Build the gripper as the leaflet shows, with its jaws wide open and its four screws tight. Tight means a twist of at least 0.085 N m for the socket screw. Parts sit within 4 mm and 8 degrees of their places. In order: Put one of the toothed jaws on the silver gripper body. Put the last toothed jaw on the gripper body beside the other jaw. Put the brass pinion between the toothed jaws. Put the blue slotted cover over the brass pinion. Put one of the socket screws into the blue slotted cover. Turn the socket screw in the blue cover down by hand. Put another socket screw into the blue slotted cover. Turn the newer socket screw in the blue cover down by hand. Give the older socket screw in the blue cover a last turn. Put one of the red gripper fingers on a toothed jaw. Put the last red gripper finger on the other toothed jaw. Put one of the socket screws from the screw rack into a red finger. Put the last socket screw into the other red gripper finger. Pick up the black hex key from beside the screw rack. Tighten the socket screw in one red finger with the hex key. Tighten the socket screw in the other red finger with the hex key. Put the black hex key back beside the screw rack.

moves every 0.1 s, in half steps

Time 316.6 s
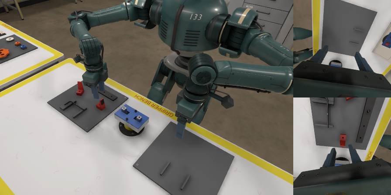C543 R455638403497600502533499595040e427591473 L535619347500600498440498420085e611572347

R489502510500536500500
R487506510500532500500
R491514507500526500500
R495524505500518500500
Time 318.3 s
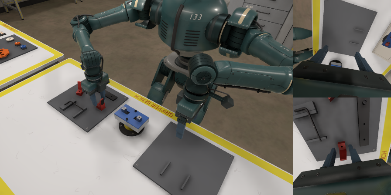C543 R453652406498600502558499581040e427597477 L535619347500600498440498420085e611572347

R500526500
R500530500
R500528498
R500522498
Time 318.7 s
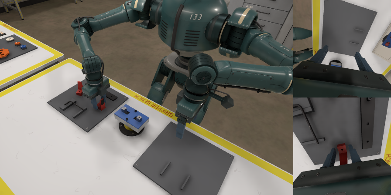C543 R453658406498600503558499581040e428599477 L535619347500600498440498420085e611572347

R500512498
R500504498
hold
hold
R500500500500500500460
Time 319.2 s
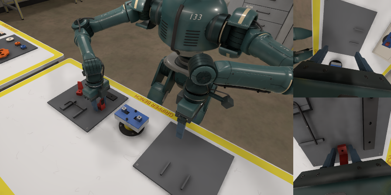C543 R453660405498600502558499581040e428600476 L535619347500600498440498420085e611572347

hold
hold
hold
hold
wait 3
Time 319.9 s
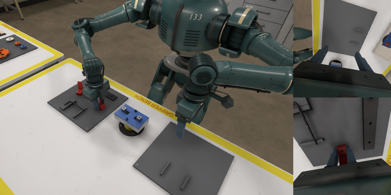C543 R453660405498600502558499581024e428600476 L535619347500600498440498420085e611572347

R500492500
R500482500
R502466500
R506452497
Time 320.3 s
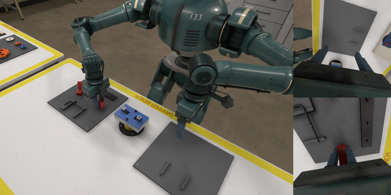C543 R453655405498600502558500581024e428599476 L535619347500600498440498420085e611572347

R509444495
R513440492
R521438489e499472478
R526442484500502500500
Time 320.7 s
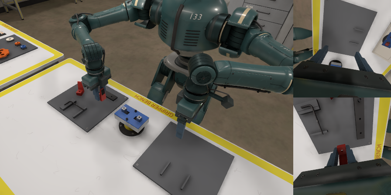C543 R457642403497600502558500581024e427594473 L535619347500600498441498420085e611572347

R531452479
R537464476
R544476471
R550486468
